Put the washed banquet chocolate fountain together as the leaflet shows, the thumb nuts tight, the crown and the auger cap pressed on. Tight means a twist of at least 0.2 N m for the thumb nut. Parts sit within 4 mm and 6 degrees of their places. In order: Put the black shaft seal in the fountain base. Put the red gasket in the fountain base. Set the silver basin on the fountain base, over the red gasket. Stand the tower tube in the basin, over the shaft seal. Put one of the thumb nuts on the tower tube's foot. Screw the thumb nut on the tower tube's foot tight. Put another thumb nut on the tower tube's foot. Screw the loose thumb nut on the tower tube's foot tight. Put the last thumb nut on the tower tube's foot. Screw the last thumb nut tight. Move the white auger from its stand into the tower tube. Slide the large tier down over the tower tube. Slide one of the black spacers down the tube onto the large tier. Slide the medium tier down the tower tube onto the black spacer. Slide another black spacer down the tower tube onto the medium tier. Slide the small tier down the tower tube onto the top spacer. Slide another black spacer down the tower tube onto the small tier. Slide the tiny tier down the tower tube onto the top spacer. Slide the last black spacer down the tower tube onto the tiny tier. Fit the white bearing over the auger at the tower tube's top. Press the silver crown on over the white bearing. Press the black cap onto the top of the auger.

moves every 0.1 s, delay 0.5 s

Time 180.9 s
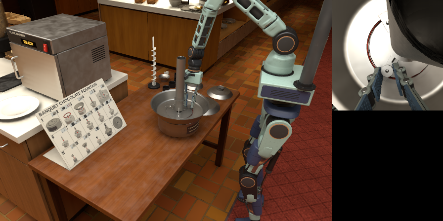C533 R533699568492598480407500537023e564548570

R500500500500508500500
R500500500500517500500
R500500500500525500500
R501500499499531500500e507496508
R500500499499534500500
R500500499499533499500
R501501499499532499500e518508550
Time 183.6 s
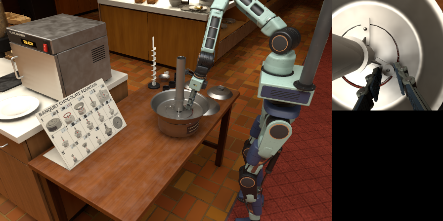C533 R533699566480598508536500593031e574557600

R500500501500466500500
R500500502500467500500
R500501501500469500500
R500501501500472500500
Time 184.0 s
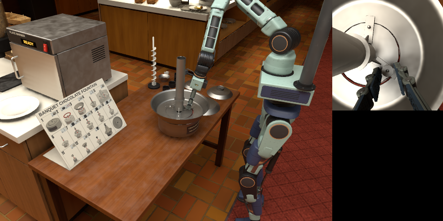C533 R533699566479598504516500599031e575555599

R499500501500472500500
R497499501500469500500
R498499501501467500500
R500500502501467500500
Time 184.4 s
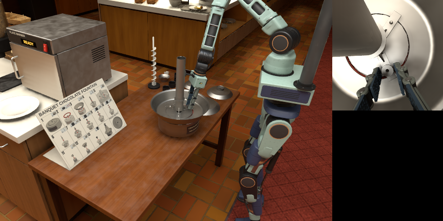C533 R533699567480598493467500594031e575550593

R500501502500470500500
R500501500500475499500
R500501500500483499500
hold
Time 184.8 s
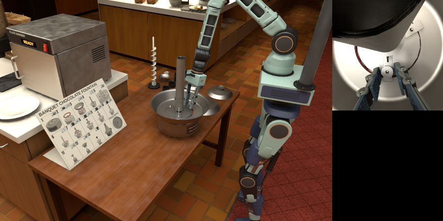C533 R533699568485598484428500569031e567547573

hold
hold
hold
R500500500501500500487
